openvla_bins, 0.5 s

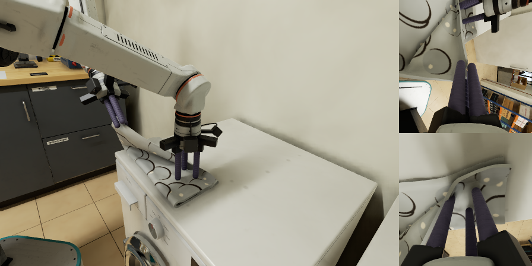R -38 112 623, -6 89 45, 95 18 -24, 40. L -221 -30 624, 46 85 -26, 44 -47 -77, 8. Camera 406, 6 -90 -44

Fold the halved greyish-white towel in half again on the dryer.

128 128 128 128 128 128 89 121 142 139 128 128 128 11
